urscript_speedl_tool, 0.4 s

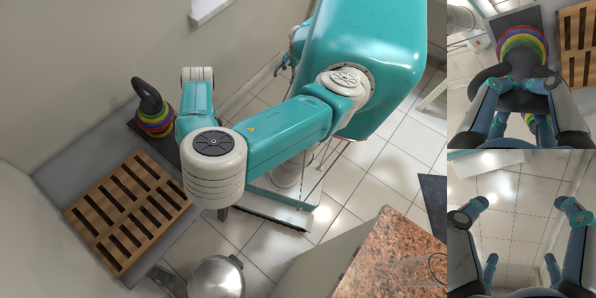R 334 1002 962, 0 100 0, -22 0 98, 109, tips 0 -61 123, 61 0 123, 0 62 124, -61 0 123. L -49 692 427, 0 100 0, -20 0 -98, 0, tips 0 7 119, 4 0 118, 0 -7 118, -5 0 118. Base. Camera 1670, 2 88 47, 100 -2 0

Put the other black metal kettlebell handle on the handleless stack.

speedl(in_tool([0.000, 0.000, 0.000, 0.00, 0.00, 0.00]), a=5) # right
rq_move(34) # right
set_thumb([0.000, 0.000, 0.000]) # right
set_index([0.000, 0.000, 0.000]) # right
set_middle([0.000, 0.000, 0.000]) # right
set_ring([0.000, 0.000, 0.000]) # right
speedl(in_tool([-0.004, 0.002, 0.019, 0.00, 0.00, 0.00]), a=5) # left
rq_move(255) # left
set_thumb([0.000, 0.000, 0.000]) # left
set_index([0.000, 0.000, 0.000]) # left
set_middle([0.000, 0.000, 0.000]) # left
set_ring([0.000, 0.000, 0.000]) # left
set_base([0.000, 0.000, 0.000])
